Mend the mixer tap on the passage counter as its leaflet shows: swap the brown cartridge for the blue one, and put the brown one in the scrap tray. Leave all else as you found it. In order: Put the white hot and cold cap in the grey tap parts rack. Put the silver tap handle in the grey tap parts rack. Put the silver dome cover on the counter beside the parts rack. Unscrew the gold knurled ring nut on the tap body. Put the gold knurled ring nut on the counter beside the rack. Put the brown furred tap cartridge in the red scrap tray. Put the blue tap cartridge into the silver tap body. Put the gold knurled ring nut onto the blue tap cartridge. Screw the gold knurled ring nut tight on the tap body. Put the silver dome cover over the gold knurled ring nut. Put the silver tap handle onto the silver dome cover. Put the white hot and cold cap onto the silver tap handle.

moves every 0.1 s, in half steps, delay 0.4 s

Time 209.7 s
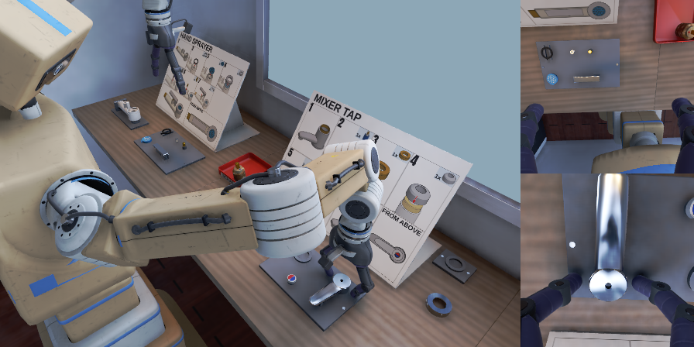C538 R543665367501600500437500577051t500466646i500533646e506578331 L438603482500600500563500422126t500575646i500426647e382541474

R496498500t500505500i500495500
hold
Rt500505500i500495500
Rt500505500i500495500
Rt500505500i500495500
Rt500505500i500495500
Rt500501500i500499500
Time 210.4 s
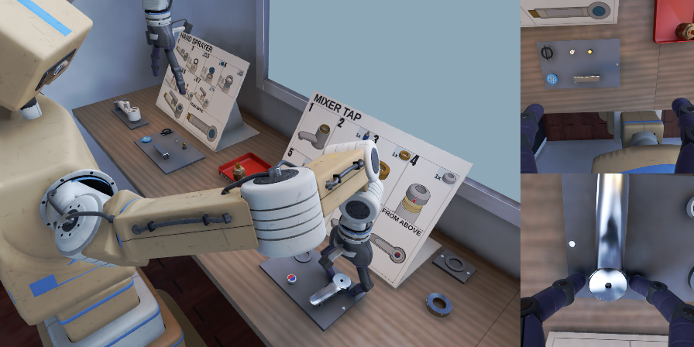C538 R543665367501600500437500577042t500471646i500529646e506578331 L438603482500600500563500422126t500575646i500426647e382541474

Rt500511496i500484495
Rt500521492i500470488
Rt500527488i500461481
hold
R496494500t500527488i500462481
R496490500t500526489
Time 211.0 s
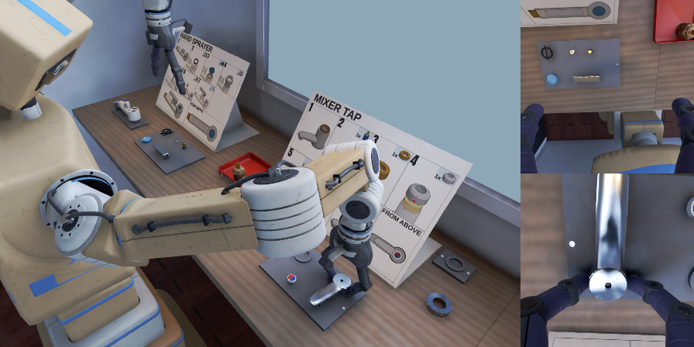C538 R543665367501600500437500577033t500476646i500525646e506578331 L438603482500600500563500422126t500575646i500426647e382541474

R496486500
R496484500
R496482500
R496480500
R498478500
R498478500
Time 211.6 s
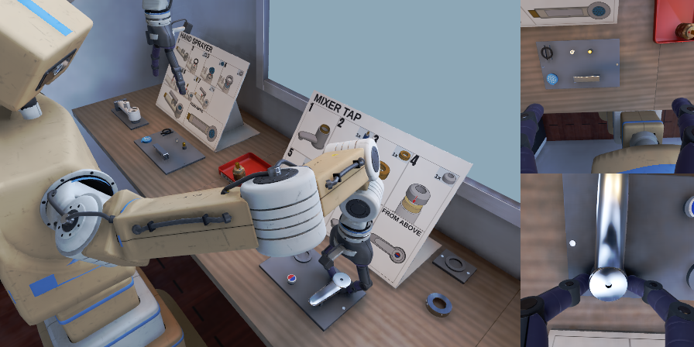C538 R543663367501600500437500577032t500477645i500525646e505577331 L438603482500600500563500422126t500575646i500426647e382541474

R498480500
R498482502
hold
R496494500
hold
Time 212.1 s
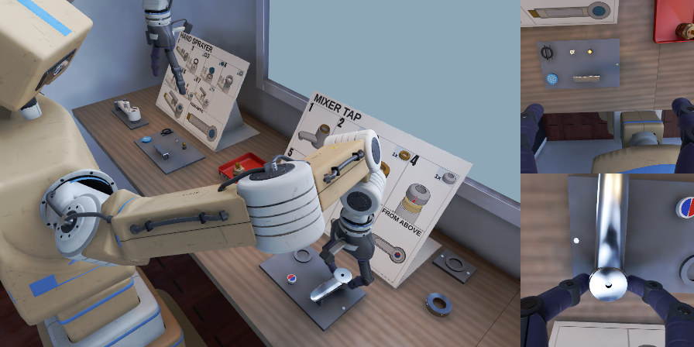C538 R543659367501600500437500577032t500477645i500525646e505575331 L438603482500600500563500422126t500575646i500426647e382541474

hold
R492484504
R486470510
R481458517
R477450519e489472516
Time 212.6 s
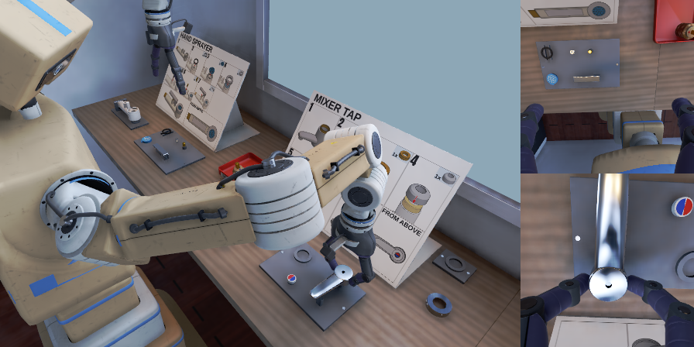C538 R544658367501600500437500577032t500477645i500525646e504574331 L438603482500600500563500422126t500575646i500426647e382541474

R475448521
R473446521
R473450525500500502500e487468524
R471456529498500502500
R467464533498500502500e485468535
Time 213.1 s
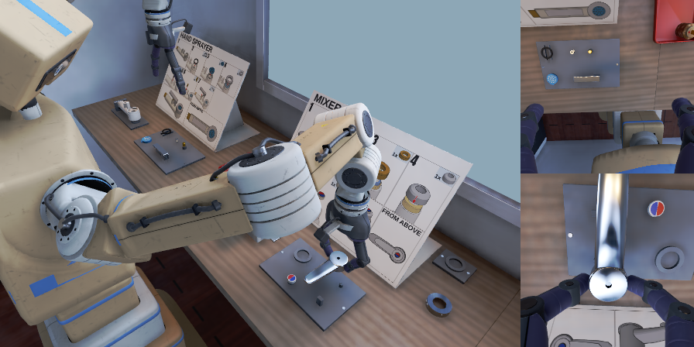C538 R539648371501600500436501577032t500477645i500525646e502569332 L438603482500600500563500422126t500575646i500426647e382541474

R463468537498502504500e481466537
R461470537498502504500
R459472537498502504500
R459474539498502502500e485480535
R461474539498502502500e479474537
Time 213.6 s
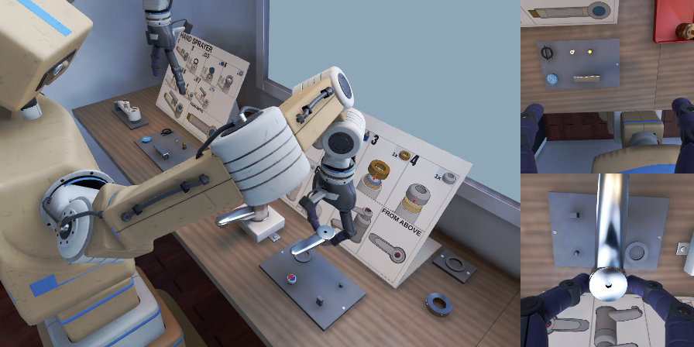C538 R532637379499600499437500578032t500477645i500525646e497560338 L438603482500600500563500422126t500575646i500426647e382541474

R459472539498502504500
R461472537498502504500
R461474537498502504500
R461476539e477484539
R461484541
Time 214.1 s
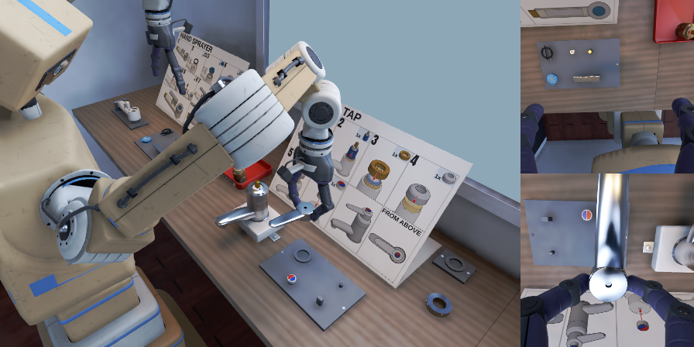C538 R522631390497600497438501579032t500477645i500525646e493554347 L438603482500600500563500422126t500575646i500426647e382541474

R458492544e483490535
R458496544
R460496543
R460496543
R457498542
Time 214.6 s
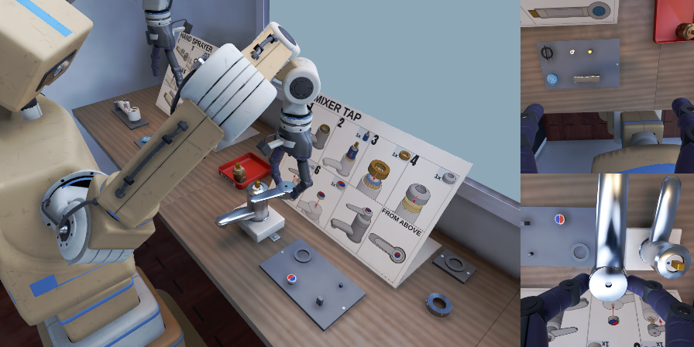C538 R512627401495600496439500579032t500477645i500525646e488550355 L438603482500600500563500422126t500575646i500426647e382541474

R459502539
R465508533
R475512521
R486514509
R494508502
